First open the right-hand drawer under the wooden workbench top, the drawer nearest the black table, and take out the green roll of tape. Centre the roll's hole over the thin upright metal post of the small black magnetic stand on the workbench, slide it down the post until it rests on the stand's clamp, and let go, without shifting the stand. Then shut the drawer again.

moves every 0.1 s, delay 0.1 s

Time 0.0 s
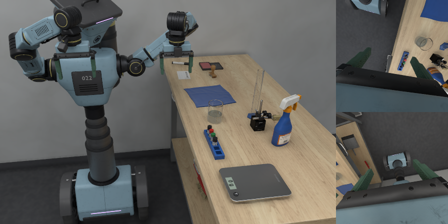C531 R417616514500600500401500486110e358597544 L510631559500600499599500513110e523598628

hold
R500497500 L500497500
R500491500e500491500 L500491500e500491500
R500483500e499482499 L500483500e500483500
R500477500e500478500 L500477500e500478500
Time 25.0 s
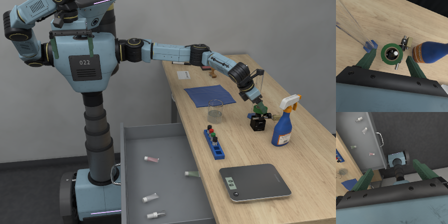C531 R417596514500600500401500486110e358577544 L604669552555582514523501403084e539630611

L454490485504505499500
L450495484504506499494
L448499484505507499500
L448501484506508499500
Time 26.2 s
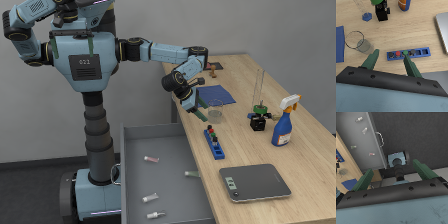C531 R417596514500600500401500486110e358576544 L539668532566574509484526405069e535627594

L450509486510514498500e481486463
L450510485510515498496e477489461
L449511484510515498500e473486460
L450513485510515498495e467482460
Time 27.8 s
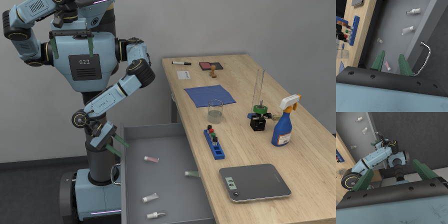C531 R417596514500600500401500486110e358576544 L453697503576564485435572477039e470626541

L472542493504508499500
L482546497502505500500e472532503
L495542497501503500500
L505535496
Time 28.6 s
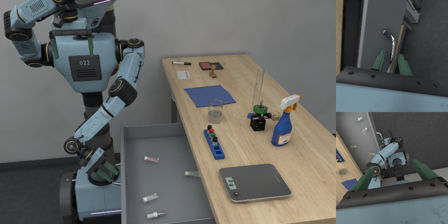C531 R417596514500600500401500486110e358577544 L443726498575564480434575491036e453648543

hold
L500500500500500500464
hold
hold
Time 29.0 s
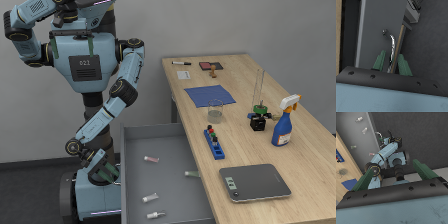C531 R417596514500600500401500486110e358577544 L444727497575564480434575491028e453648543

hold
hold
hold
L505500501
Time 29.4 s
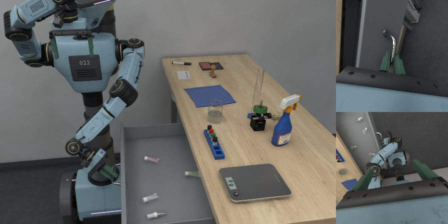C531 R417596514500600500401500486110e358577544 L444727497575563480434575491012e453648543

L514500503501501498500
L528500505501500495500
L539500507501500493500
L549500509502500492500
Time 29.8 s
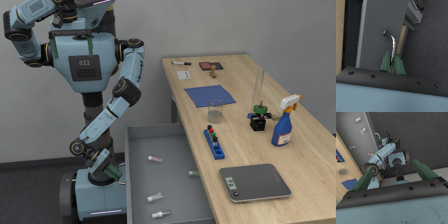C531 R416596514500600500401500486110e358577544 L451727498577561480437577491012e457647543

L554499509502500491500e533501502
L557499510502499490500
L557499510502499490500e533504506
L557499510502499490500
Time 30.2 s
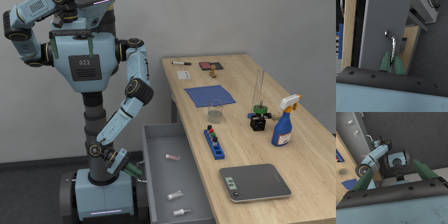C531 R417596514500600500401500486110e358576544 L473726502584551480447585493012e470647543

L557499510502499490500e532504509
L556499510502499490500e534508512
L556499510501499490500e534510515
L557499510501499490500e533510517
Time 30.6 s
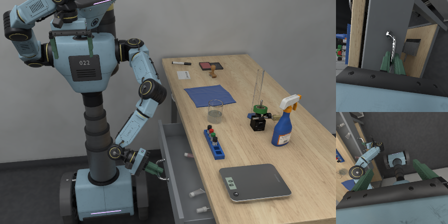C531 R416596514500600500401500486110e358577544 L496726505590539481460591495011e484649547

L556499510502499490500e531511518
L553499510501499491500e528511519
L550499509501499491500e523510518
L545499508501499492500
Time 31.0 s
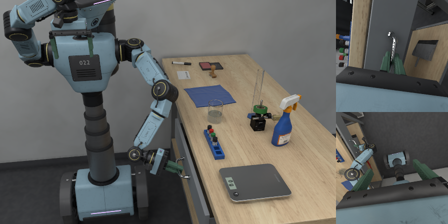C531 R417596514500600500401500486110e358577544 L519725508595527482472596497011e498653555

L538499507501499494500e516508514
L528499506500499495500
L521500505500499496500
L516500504500499497500
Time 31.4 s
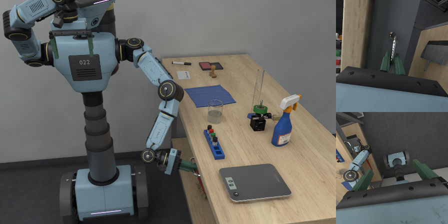C531 R417596514500600500401500486110e358576544 L533725510596519482480598498011e504656560

L512500503500499497500e505505506
L506500502
hold
hold
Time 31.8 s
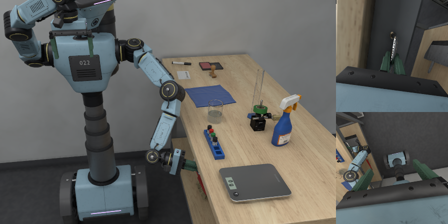C531 R416596514500600500401500486110e358577544 L537725511597517483483598498011e506657562

hold
L501500502500499500525
hold
hold
hold
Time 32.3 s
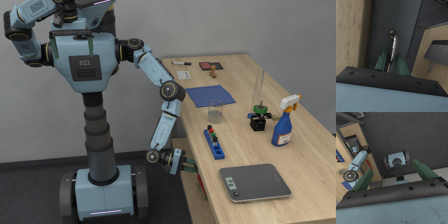C531 R417596514500600500401500486110e358577544 L537725511597517483483598498035e506657562

L498500499
L493500499
L485499500500500501510
L473498499499500505500
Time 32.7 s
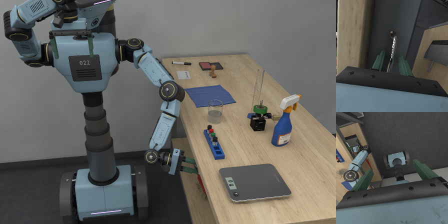C531 R417596514500600500401500486110e358577544 L535725511597517483483598498037e506657562

L463496498498500509523
L459493497498500513500
L461491497498500515523
L467490496498500514500
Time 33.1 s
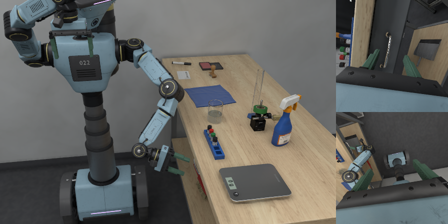C531 R417596514500600500401500486110e358577544 L519722510593532482467594496073e505654560

L474490497498500512510
L482492497499500509500
L489495498500500506500
L495498499500499503500
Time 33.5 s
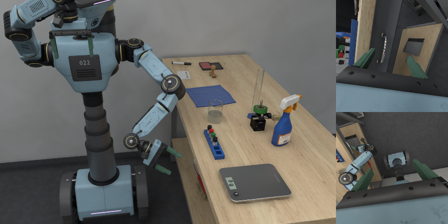C531 R417596514500600500401500486110e358577544 L508718509587546481452588494090e507650560

hold
L500500500500500500500
hold
hold
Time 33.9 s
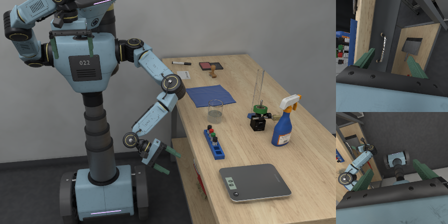C531 R417596514500600500401500486110e358577544 L508718509586548482451587494090e507649560

hold
hold
hold
hold
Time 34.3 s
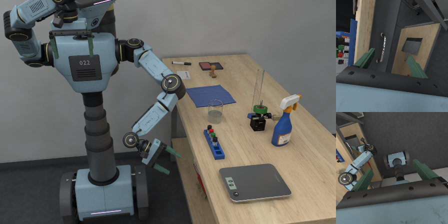C531 R417596514500600500401500486110e358577544 L508718509586548482451587494090e507649560

hold
hold
hold
hold
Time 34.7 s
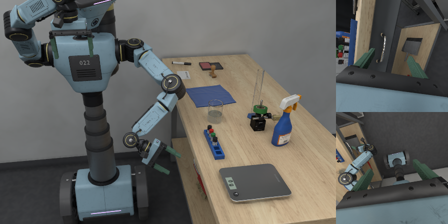C531 R417596514500600500401500486110e358577544 L508718509586548482451587494090e507649560

done
